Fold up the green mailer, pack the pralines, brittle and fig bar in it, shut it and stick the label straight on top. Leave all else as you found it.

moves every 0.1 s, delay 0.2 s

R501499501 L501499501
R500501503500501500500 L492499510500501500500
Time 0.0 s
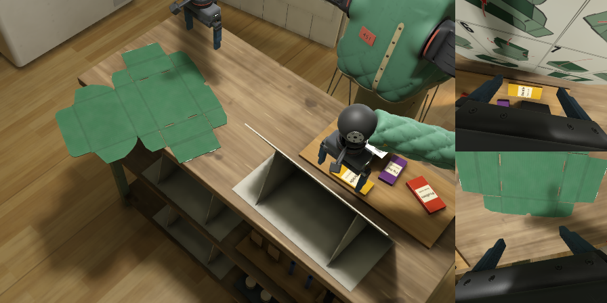C555 R484758536500600500430500571110e480724661 L576776424500600500430500571110e699740404

R498505507500502500495 L478499525500502500495
R495510511500503500500 L465499539500503500500e454492500
R493513514500503500492 L459500546500504500497e446491502
R492514515500504500500 L457500549500504500500e442492504
R492515515500504500497 L457500548500504501497e440493507
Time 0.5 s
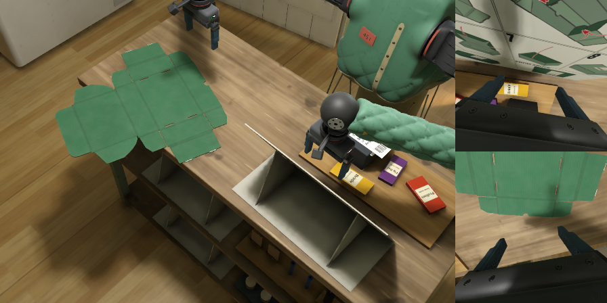C555 R482762540500600500433500574102e481728665 L563777439500600500433500574102e683736404

R493516514500504500500 L458500547500504501500e440493510
R493517514500504500496 L458500548500505501497e439494513
R493518513500505501500 L457500548500504500500e438495516
R492519512500505501497 L458500548500504500497e439498518
R493519510500505500500 L458500547501504501500e441498521
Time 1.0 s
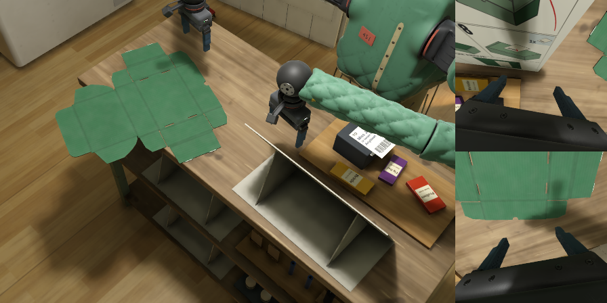C555 R477773548500600500439500579095e481735673 L538777465501600500439501579096e652731410

R493520508500505500496 L457500548501505501497e441498524
R493520507500505500500 L458499548500504501500e441498528
R493521505500505500497 L458499548500504501496e443500530
R492522503500505501500 L457501548500504501500e443503533
R493521501500505501497 L456505546500504501497e444506535
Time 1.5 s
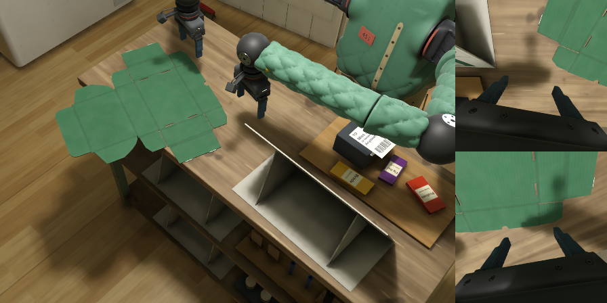C555 R472784552500600500447500585085e482741677 L515778491501600500445500584086e622728424

R494520499500504500500 L457516540500505501500e447513534
R494518498500504500500 L459529530500505501497e453521530
R495516497500504500500 L466539516500505501500e463527522
R497514497499503500500 L477543503500504501500e475530512
R499513498 L488537496500503501500e486526504
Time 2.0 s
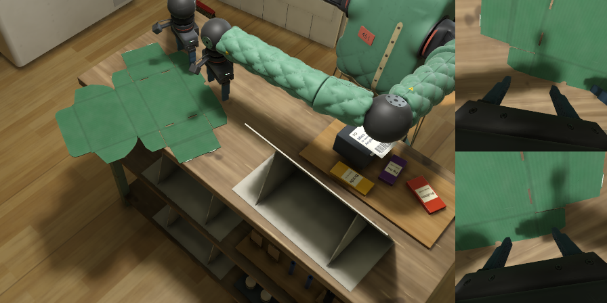C555 R468796552500600500454500589082e481744677 L492790510501600500453500588080e598734440

R501513499500501501497 L497525497
R502512500500500501497 L501515499
R502511501 L502511500
R501508501500500500500 L501507500
R500505500 L501506500
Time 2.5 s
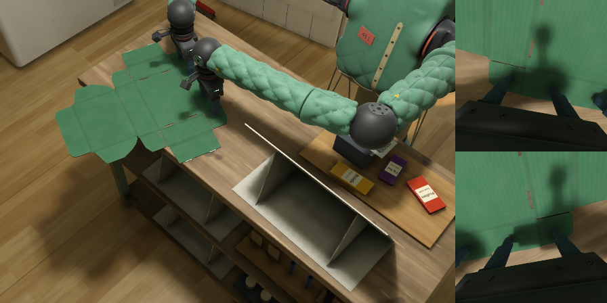C555 R467804551500600500455500589079e480746677 L489804509500600500455500589080e595741440

R501502499 L501503500
R501502500
hold
hold
R502502501500499500500 L505503502500499500500
R504503503500498500500 L509503505500497500500
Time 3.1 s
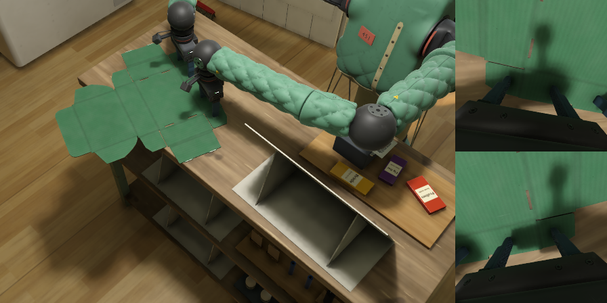C555 R467805552500600500455500589079e480747677 L488805509500600500455500589080e595743440

R507503506500496500500 L514503509500495500500
R510503508500494500500 L519504513500494500500
R513503511500492500500 L524503517500493499500e502501498
R514503512500491499500 L527504520501492499500e502498499
R514503512501490499500 L528504521501491499500
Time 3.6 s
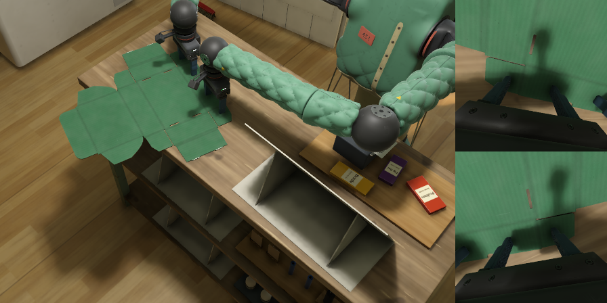C555 R470805554499600499448500585079e482748680 L495805514499600499447500585080e597741438

R515503512501490500500 L528504521500490499500
R514503511500491500500e504502508 L528504521500490499500
R513503510500491500500e503502506 L526504520501491500500
R512503509501492499500 L522503518501493499500
R511503508501493499500 L519503515501494499500
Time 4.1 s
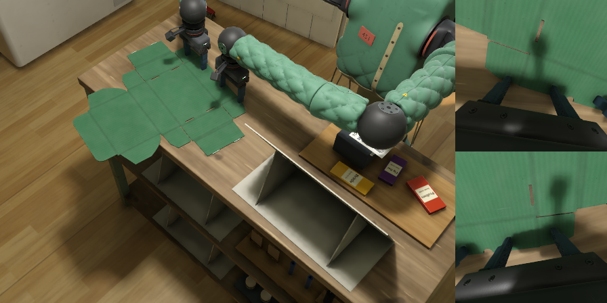C555 R477805560499600499433500575079e484750686 L508805524499600499433500574080e599737437

R508503505501495500500 L514503511501495499500
R506502504500497500500 L511503508500497499500
R505499502 L507499504
R501493501 L503494500
R489483494 L495483487501500500500
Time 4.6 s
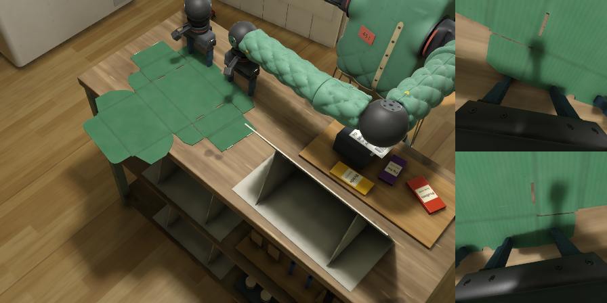C555 R480805562500600500428500569079e485752688 L514805529499600499428500569080e600735437

R475475486500499499500 L489474473
R463481476499499499500e489484473 L482481459501500501500e510499492
R456493471499500499500e487485468 L477493451501500501500
R452499470499501499500e486488464 L473499449501500501500
R452499470498500499500e486491462 L473499450501500502500
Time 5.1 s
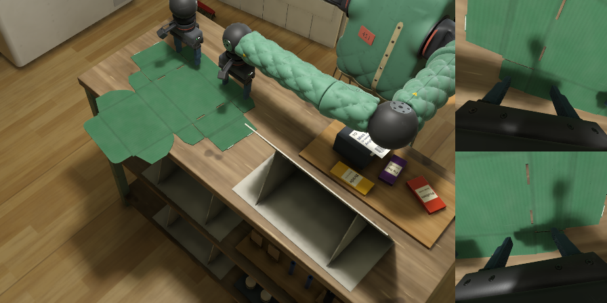C555 R465798553502600499427502569079e481746679 L507798513499600501428498569080e605734433

R452499471e487491462 L474499451501500502500
R455498472498500500500 L476498452501500502500
R463498476 L481498460
R472498482499500500500 L486499470500500502500
R485498490 L492498484
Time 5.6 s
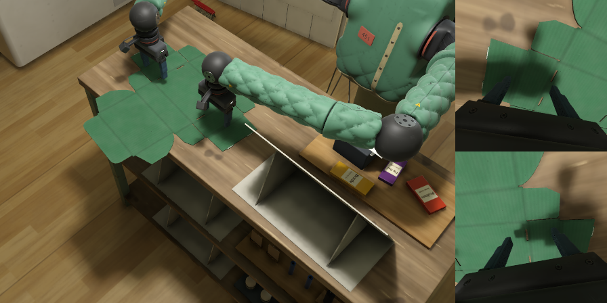C555 R440798538504600497427505569079e475741661 L492798487497600504428495569080e608740429

R494498496 L498498494
hold
L501499500
hold
L501499500
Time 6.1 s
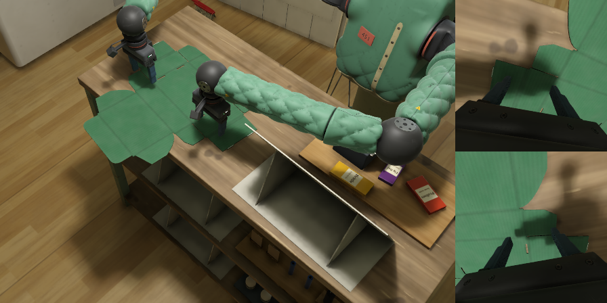C555 R435798535504600496427506568079e474741658 L490798483495600504428494569080e608741429

hold
hold
R502497501 L502498501
R503496501 L503497501
hold
hold
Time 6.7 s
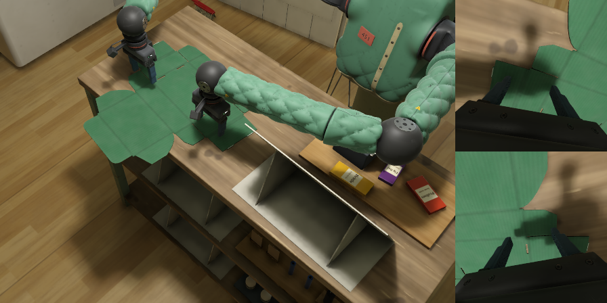C555 R435798535504600496427506568079e474741658 L490798483495600504428494569080e608741429

hold
R497500504500504500500 L489500497501503500500
R492502508500508500500e499501498 L478502495501507500500e477510515
R489508511500509500500 L472508495500509500500e473512518
R490512510500509500500 L474512494499508500500
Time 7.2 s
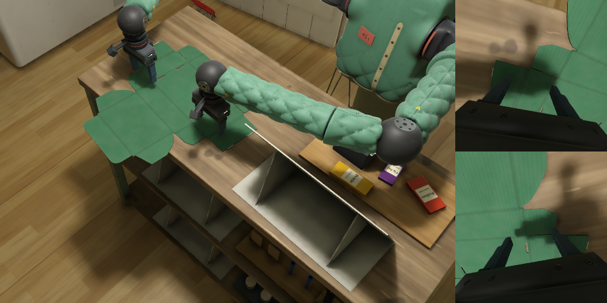C555 R434798537504600496430506571079e475741659 L487798482496600505430494571080e605742431

R495512505 L484513496500505500500
R500510500 L495510499500502501500
R504506498 L500506501
R505503497 L500504503
R505502496 L498502504
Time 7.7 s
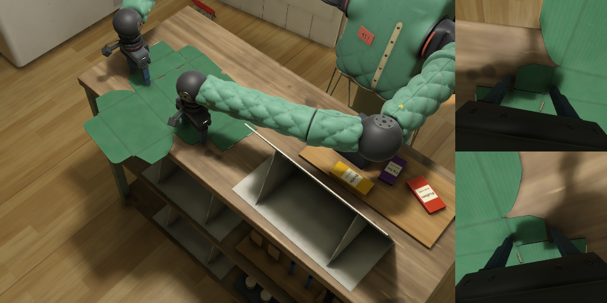C555 R430805539504600496437506578079e474743660 L477805481496600505437494578080e599747434

R506502495 L497502506
R506501495 L497501506
R505499495 L497499505
R504496496 L498496504
R504493496 L499492504
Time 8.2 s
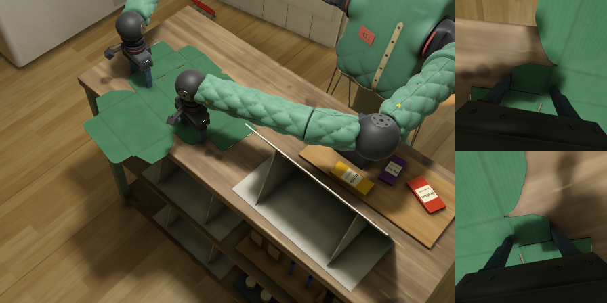C555 R432805538503600497437504578080e474743658 L476805482497600504437495578081e597747436

R505487496499500500500 L499487505501500501500
R506483496500500501500 L499484506500500500500
R507483495501500501500 L498484507498500499500e487494514
R506486495502500501500 L498487506498500499500e487494514
R500495501499500499500 L503495499501500501500
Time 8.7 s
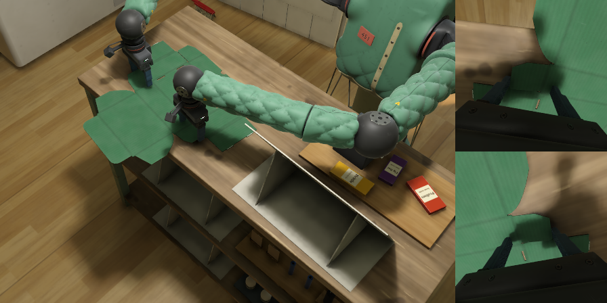C555 R432801537501600498438502578081e474741657 L476800483498600502437497578082e596743439

R495504508495500497500e500506505 L508505492505500504500
R495512508496500497500e499509504 L508513492
R499513503e497509497 L504514497
R504509497e496506491 L499509504
R506502495499500499500e497503491 L496502506501500501500
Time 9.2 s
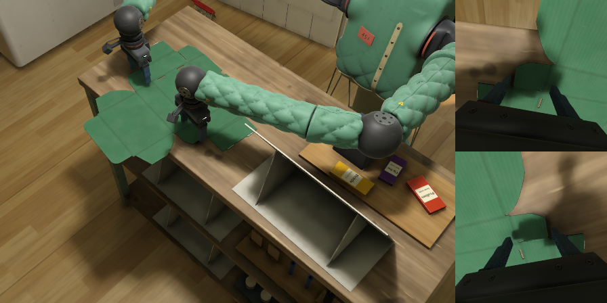C555 R431802539503600496438505578079e475743660 L477802481496600504437494578080e599745435

R506492495494500496500e498503496 L497492506504500506500
R506484496489500492500 L499484505507500512500
R507476494485500488500 L498476506509498520500
R508471491481500485485 L495473509511497525485
R511471488480500484500 L492472512512496526500e525518479
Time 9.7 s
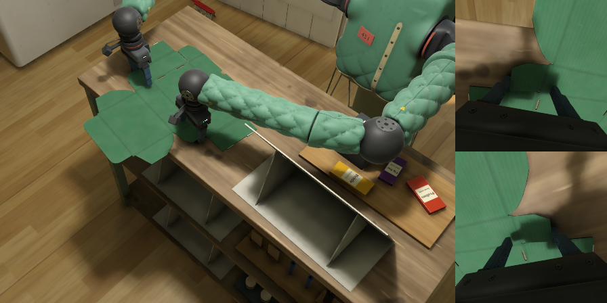C555 R432800537512598486439519577082e475745663 L476800483485598511438482577082e605748429

R510473488481500485470 L491473512512495524469
R511479487485500488500 L490478514511497518500
R514487485489500491485 L490486515510499511477
R516495482493500495500e496500489 L487496518
R517504480498500499492e495498485 L486504520502500502493
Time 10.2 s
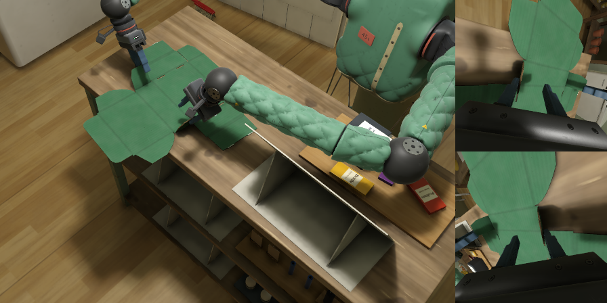C555 R437788531534584457448555566039e476750668 L471788489448581526448445565039e614755422

R517512481502500502500e494500482 L486513520500501498500
R516520483504500503500e493501479 L488520516498502494500
R513524487506500505500e494499480 L490524514497503492500
R510523490507500506500e494498479 L493523511497503491500
R506516494506500505500e495498482 L497517506497503491500
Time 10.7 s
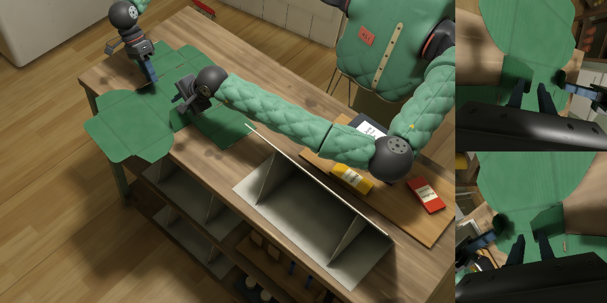C555 R445795521534584458448554566026e474749661 L463794499451583529447446566027e603757429

R505505499505500505510 L502506503496502492509
R507484513506500506500 L515484502495502492500
R511467528508500506519 L530467501494501491514e503472503
R516467544509500507500 L547467503494501491500e512469496
R521480554509500507512 L559480508493501490513
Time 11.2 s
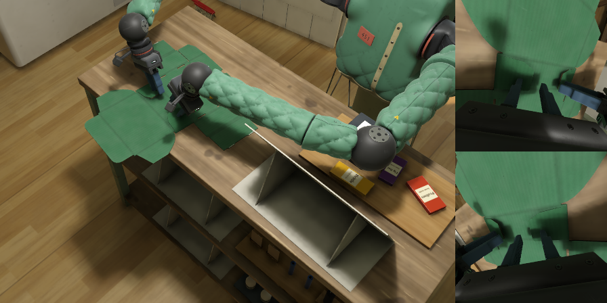C555 R448796523525592469443540572046e475745663 L465797501467591524442460571046e599750434

R523492558509500507500e514506538 L563493510493501490500
R523500559510500507512e515510538 L563501511493501489512
R526509557510500507500e515517537 L562509512493501489500
R527515554509500506507e516519536 L559515514494501490506
R523516544508499505500 L549515513495501491500
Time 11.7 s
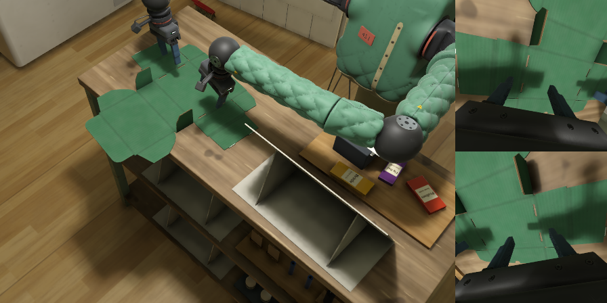C555 R459790552511598484439519577073e484749686 L496791506484598512438481576073e611738428

R519514532507499504500 L537514510496500493500
R511509517504500502500 L521509506498500496500
R505503506 L509504502
R503500502501500500500 L504500500500500499500
R502498501
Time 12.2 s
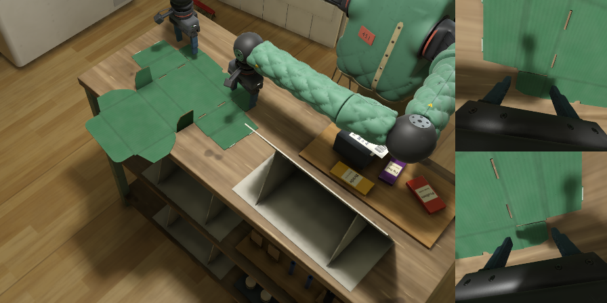C555 R468798570504600495438507578080e489756696 L516797511496600505437494578079e614737426

hold
L501499501
hold
hold
R501499499
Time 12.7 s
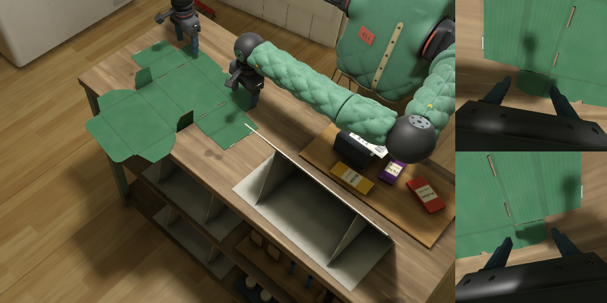C555 R469798570504600495438506578080e489756696 L516798511496600505437494578079e614737426

L501499499
hold
hold
hold
R501506502 L503507502
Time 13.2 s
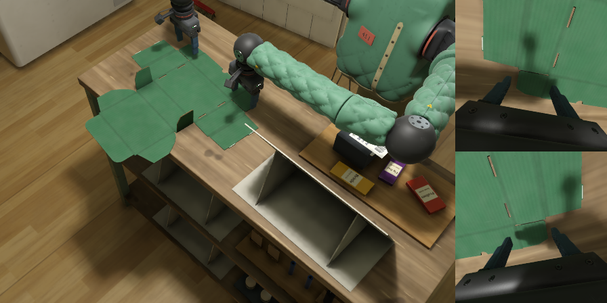C555 R469798570504600495438506578080e489756696 L516798511496600505437494578079e614737426

R501514503500499500500 L504514504
R502515501 L502515504
R502511499 L501511502e493506503
R503507498 L500507502
R504504497 L499504503
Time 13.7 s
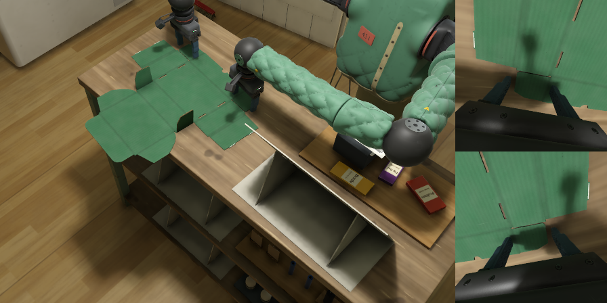C555 R469804570504600495437506577080e489758697 L516804512496600505437494578079e613739426

R505502496 L498502504
R506502494 L497502506
R506501494 L496501506
R506500495 L497500505
R505497496 L498497504
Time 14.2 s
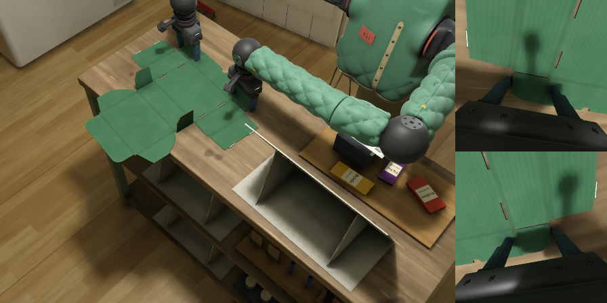C555 R470805569503600497437504577081e488757695 L515805514497600503437496578080e610739428

R505493496 L498493503
R505488496499500500500 L498488504501500501500
R506484496 L499484505500500500500
R507484495501500501500 L498484507499500499500
R506486495502500502500 L497487507499500499500
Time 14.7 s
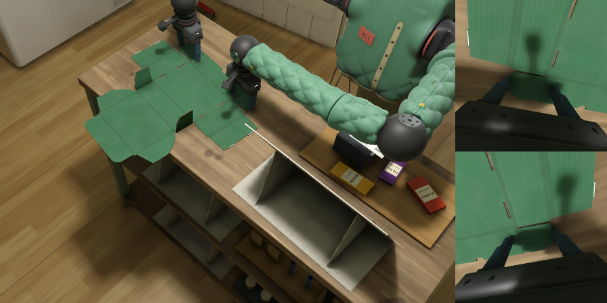C555 R470802568502600498437503578082e488756694 L514802514499600502437497578081e609737429

R501495501499499499500 L502496500502500502500
R495505508495499496500 L508505492505500504500
R495512508495500496500 L508512492
R499513502 L504514497502500502500e501512496
R504509497e498497496 L499510504
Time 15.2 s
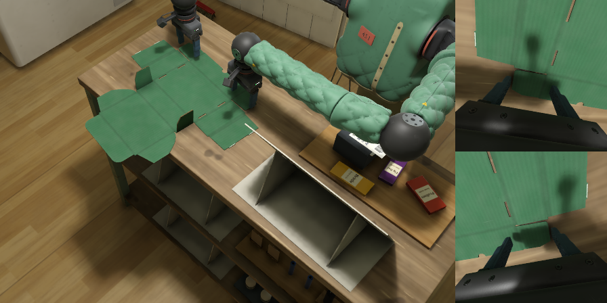C555 R469802570503600496437505577080e489757696 L516802513497600504437495578079e612738427

R507502494499500500500 L496502506501500501500
R506491494495500496500 L497492506505500504500
R505484496490500492500 L498484504510500509500
R507477494485500488500 L497476506516500513500
R509473492481500485485 L495472508519500515485
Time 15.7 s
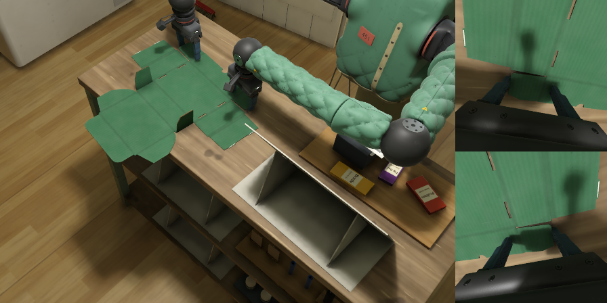C555 R470801568509599489438515577082e490758698 L514802514491599511438486577081e614741424

R510472489480500483500 L492472511520500516500e520530482
R510473488481500484469 L491474512519500516470e517530485
R512479486484500488500 L490479514516500513500e507527492
R514487485489500492485 L489487515511500509485
R516496483494500495500 L487496518506500505500
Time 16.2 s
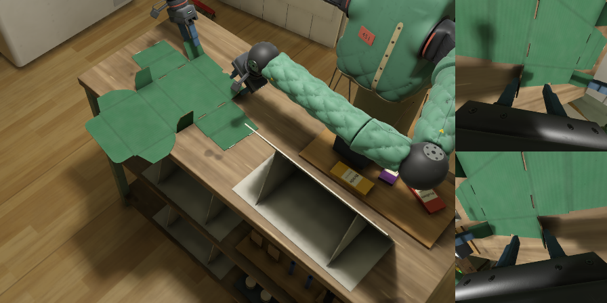C555 R475789563533585459446553566049e494763704 L510789520467585541447447566050e624754416

R517504481498500498493 L485504520502500502492
R516513481502500501500 L486514519499500499500
R516519483504500504500 L488520517496500497500
R514524486506500505500e489489483 L490524513494500495500e473499517
R510523491507500505500 L494524510493500495500e476495517
